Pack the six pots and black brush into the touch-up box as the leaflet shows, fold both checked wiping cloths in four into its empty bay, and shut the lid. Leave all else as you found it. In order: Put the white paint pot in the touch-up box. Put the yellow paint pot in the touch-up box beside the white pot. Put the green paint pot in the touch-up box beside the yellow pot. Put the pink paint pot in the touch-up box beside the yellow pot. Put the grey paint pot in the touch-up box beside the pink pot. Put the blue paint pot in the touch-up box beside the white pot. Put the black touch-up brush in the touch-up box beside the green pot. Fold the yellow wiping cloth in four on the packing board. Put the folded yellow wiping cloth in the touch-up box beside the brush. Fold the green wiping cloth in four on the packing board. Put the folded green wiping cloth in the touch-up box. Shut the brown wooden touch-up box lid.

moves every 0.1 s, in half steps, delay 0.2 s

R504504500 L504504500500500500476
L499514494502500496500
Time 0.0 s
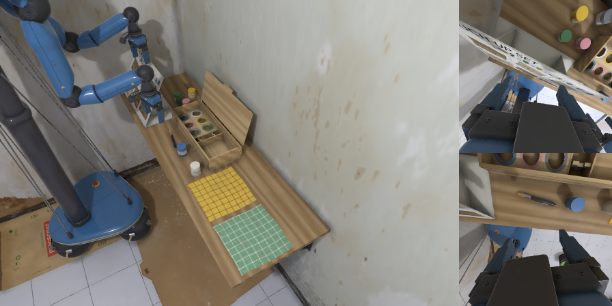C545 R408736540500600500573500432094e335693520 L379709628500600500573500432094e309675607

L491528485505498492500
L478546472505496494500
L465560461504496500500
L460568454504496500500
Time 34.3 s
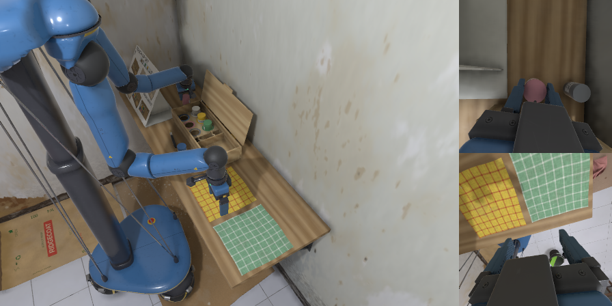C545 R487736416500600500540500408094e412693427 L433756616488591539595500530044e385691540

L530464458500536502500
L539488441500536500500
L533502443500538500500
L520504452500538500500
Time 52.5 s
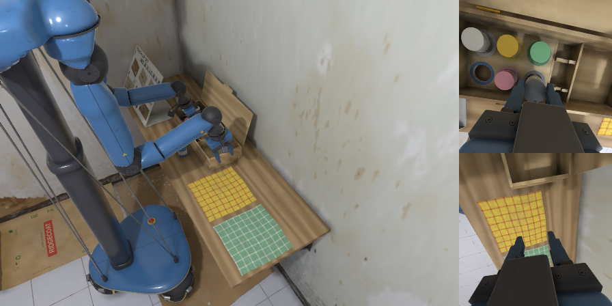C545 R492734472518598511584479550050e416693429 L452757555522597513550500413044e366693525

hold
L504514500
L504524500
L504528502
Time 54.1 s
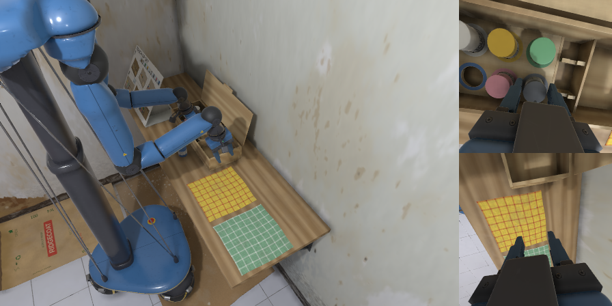C545 R492734472518598510584479550050e416693429 L452766555522597513550500413054e368693525

L502464500
L499446492498500504500
L492440479495500510500
L482462454493500511500
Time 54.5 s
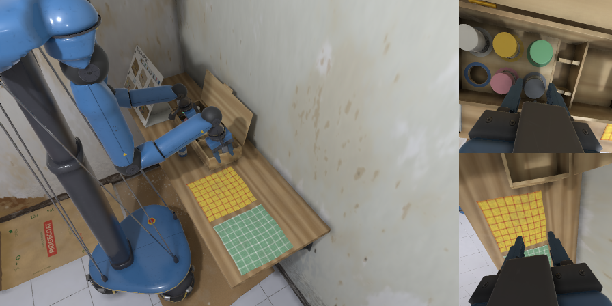C545 R492734472518598510584479550050e416693429 L452758554521597512550500413052e367693525

L470490427493500513519
L465502415493500513500
L465506415493500513500
L467506419493500511500
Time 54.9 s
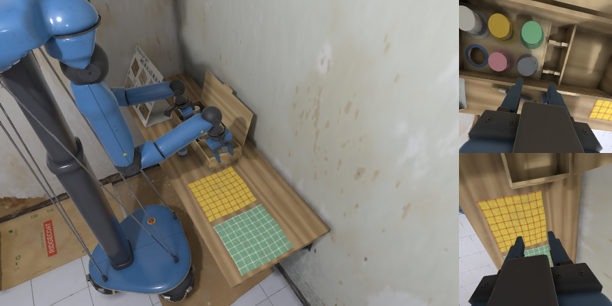C545 R492734472518598510584479550050e416693429 L446753540512599507550500414052e363693524

L468506425493500511500
L477512442493500509500
L485518463493500507500
L493514483
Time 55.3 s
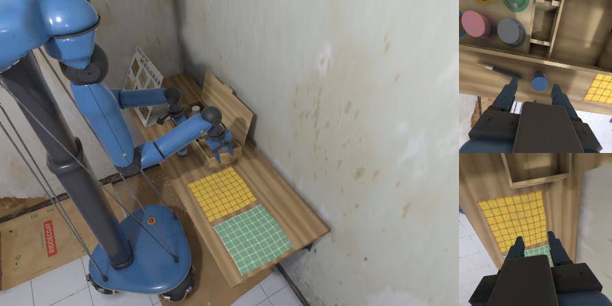C545 R492734472518598510584479550050e416693429 L439753524505600503550500414071e359693526

L500508496
hold
hold
L504518500
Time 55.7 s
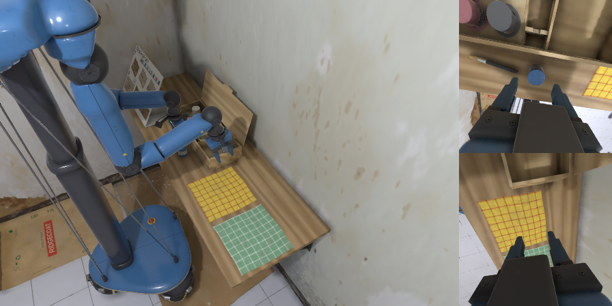C545 R492734472518598510584479550050e416693429 L437755522503600501550500414071e359693526

L504534500
L502544500
L504546498
L504542498
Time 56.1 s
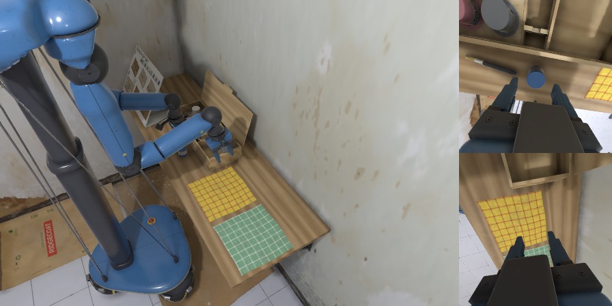C545 R492734472518598510584479550050e416693429 L438761522503600501550500414071e360693526

L502536500500500500460
L502524500500500500460
L502510500500500500460
L502506500
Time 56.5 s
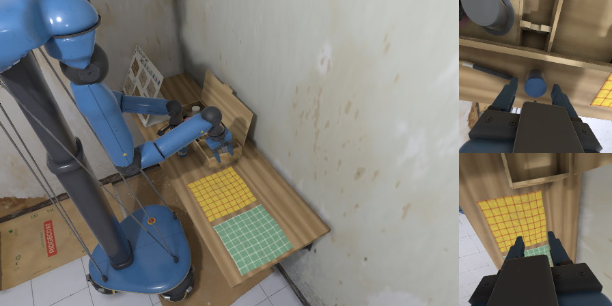C545 R492734472518598510584479550050e416693429 L438768521503600501550500414071e361693526

L502504500500500500460
L502504500500500500460
L502504502500500500490
L502504502500500500490
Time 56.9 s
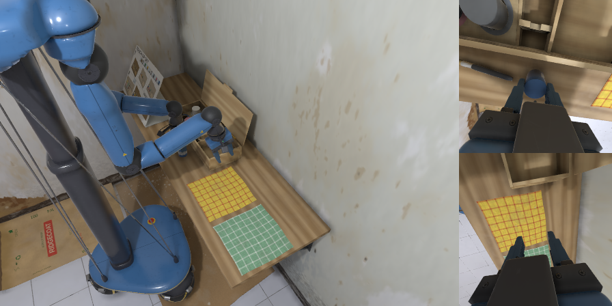C545 R492734472518598510584479550050e416693429 L438768521503600501550500414044e361693526

L504504500500500500490
hold
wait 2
L502480500
L502454500
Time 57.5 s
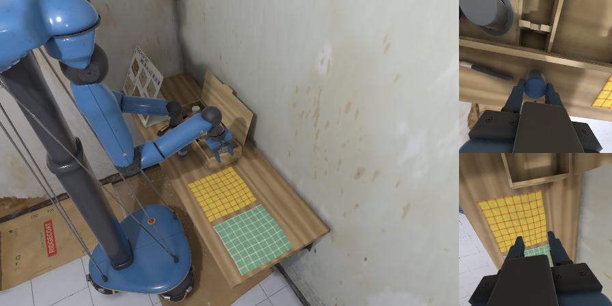C545 R492734472518598510584479550050e416693429 L438768521503600501550500414044e361693526

L502432502
L501418506
L500420526
L499434552
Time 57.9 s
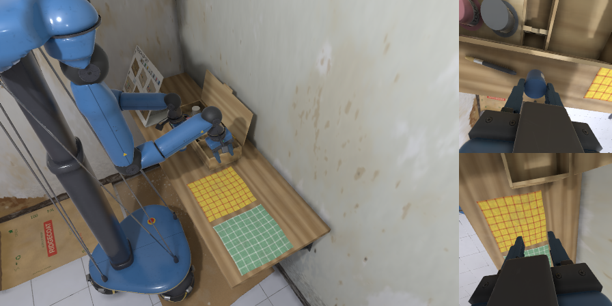C545 R492734472518598510584479550050e416693429 L438753522503600501550499414044e359693526

L497464578
L496492596
L495504602
L495504602
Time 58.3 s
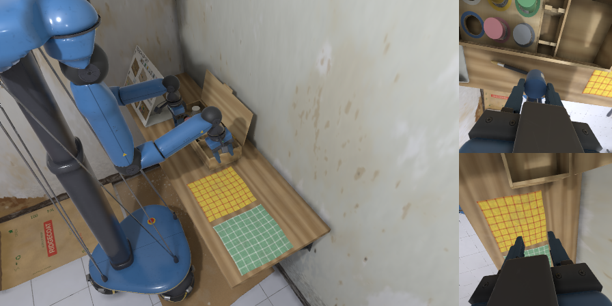C545 R492734472518598510584479550050e416693429 L436743537503600501550499414044e360693524

L495504604
L495504602
L497504602
L497506602
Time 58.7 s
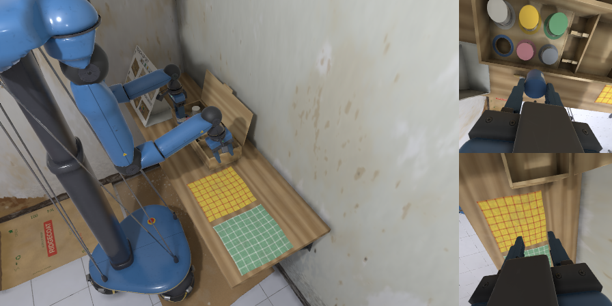C545 R492734472518598510584479550050e416693429 L435743560503600501550499414044e366693524

L495510598
L496518588
L499538560
L499556530
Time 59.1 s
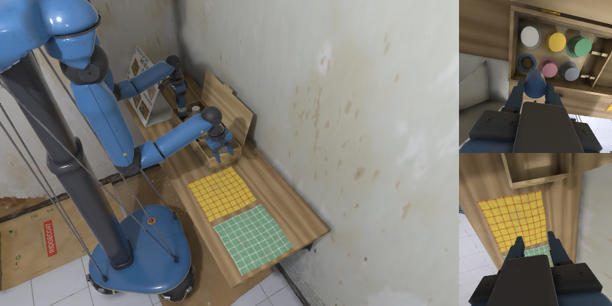C545 R492734472518598510584479550050e416693429 L433745581503600501550499414044e374693530

L501558510
L502550502
L502532500
hold
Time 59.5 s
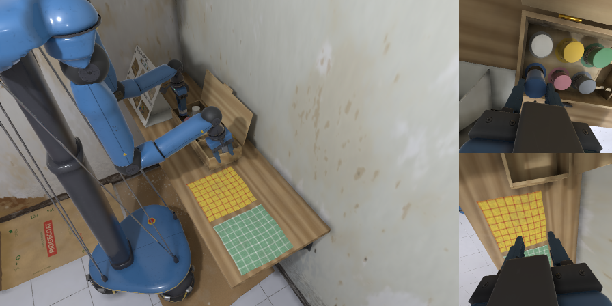C545 R492734472518598510584479550050e416693429 L433756584503600501550500414044e375693531

hold
hold
L504514500
L504524500
L504528500
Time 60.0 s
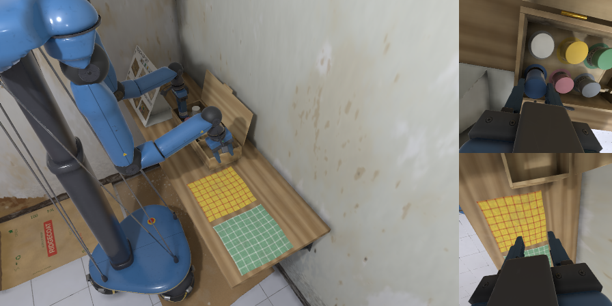C545 R492734472518598510584479550050e416693429 L433757584503600501550500414044e376693531

L504528502
L502530502
L502530500
L502520500
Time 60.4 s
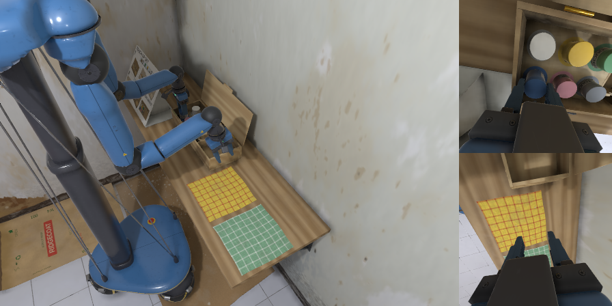C545 R492734472518598510584479550050e416693429 L433763585503600501550500414044e376693532

hold
hold
L502504500500500502510
L502506500500500502506
L504504502500500500500
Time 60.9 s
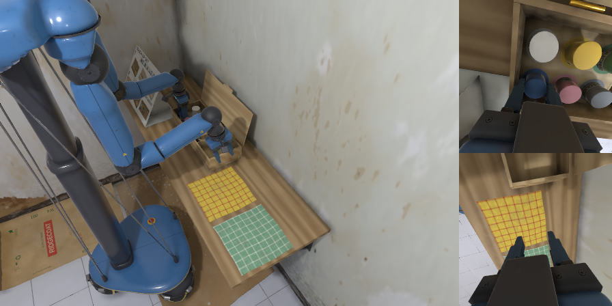C545 R492734472518598510584479550050e416693429 L433766584503600501550500414044e377693532

hold
hold
hold
L502502500
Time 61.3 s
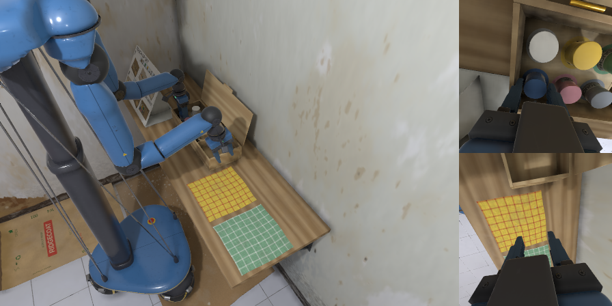C545 R492734472518598510584479550050e416693429 L433766584503600502550500414050e377693532

L502482500
L502462498500498500500
L502454498502488500500
L502458498502476500500
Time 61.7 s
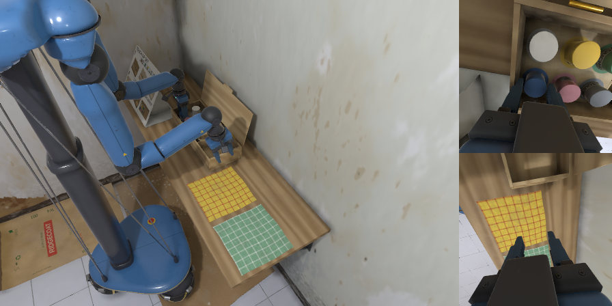C545 R492734472518598510584479550050e416693429 L433762584503600502550500414050e376693531

L499470488504470498500
L494486475504466498484
L491496463504466498500
L490502457504466498500
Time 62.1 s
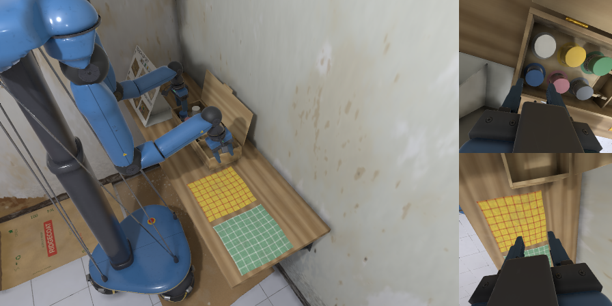C545 R492734472518598510584479550050e416693429 L432753582503600505566502425050e372693528

L488504457504466498500
L488504457504466498500
L490504455502466498500
L490504455502466498500
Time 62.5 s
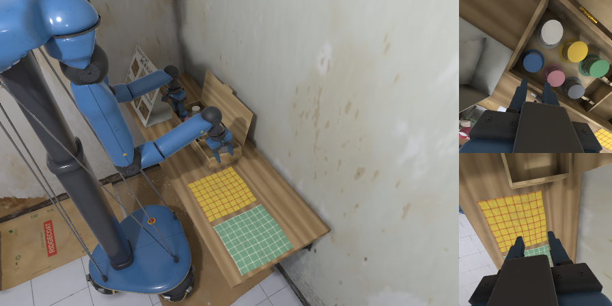C545 R492734472518598510584479550050e416693429 L429753572503600509583503445034e365693522

L488504457504466498500
L488506457504468498500
L488504455504468498500
L488504455502466498500
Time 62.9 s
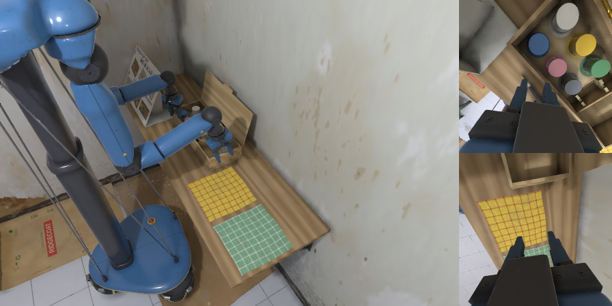C545 R492734472518598510584479550050e416693429 L426753562501599513595503469034e357692519

L490508459502466498500
L491514463504466500500
L492520471504466498500
L494526477504466498500
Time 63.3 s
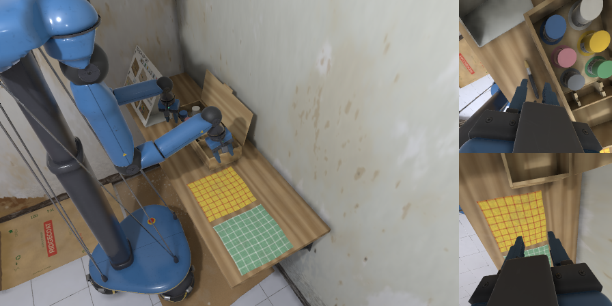C545 R492734472518598510584479550050e416693429 L423753552499599516600502494034e351691520

L495532484502468498500
L499536490502470498500
L500534496502474498500
L502528500502482500500
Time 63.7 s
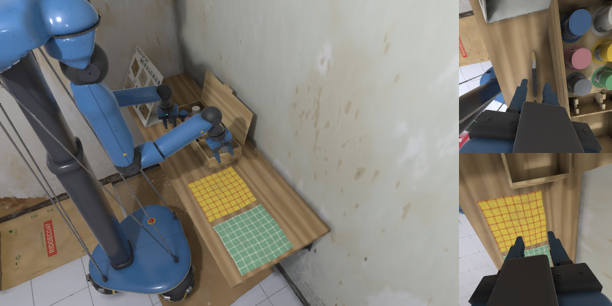C545 R492734472518598510584479550050e416693429 L422759548495598518598501520034e351691521

L502516500502492500500
L502506500500498500500
hold
hold
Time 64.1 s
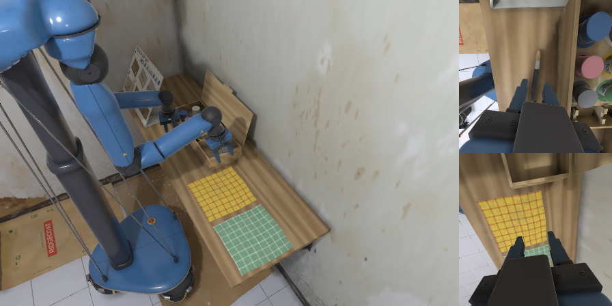C545 R492734472518598510584479550050e416693429 L422763547494598519595500531034e352691522

L504522500500498500500
L506540501500496500500
L506548503500496500500
L506550503500496500500
